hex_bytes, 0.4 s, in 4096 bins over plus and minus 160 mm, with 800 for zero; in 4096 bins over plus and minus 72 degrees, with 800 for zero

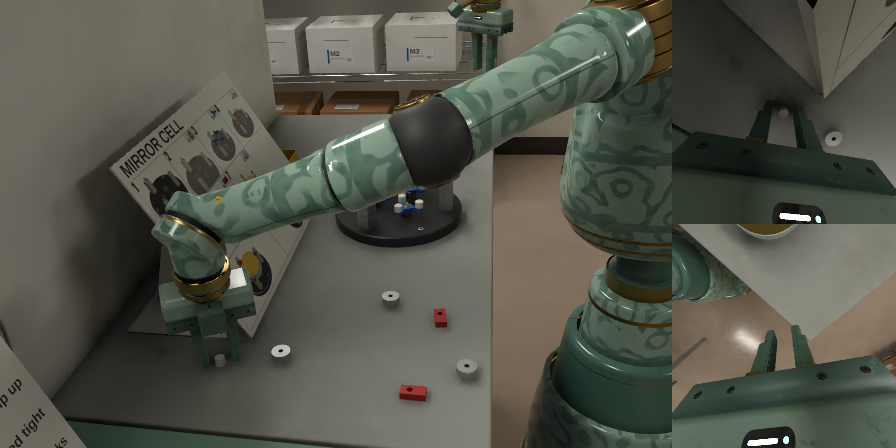R 293 429 1481, 0 100 0, -71 0 71, 22. L -204 571 717, -4 99 13, 96 0 28, 30. Base. Camera 587, -4 48 88, 100 8 0

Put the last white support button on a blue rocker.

800800800800800800CD57FE8028088048077F9FFD800800800
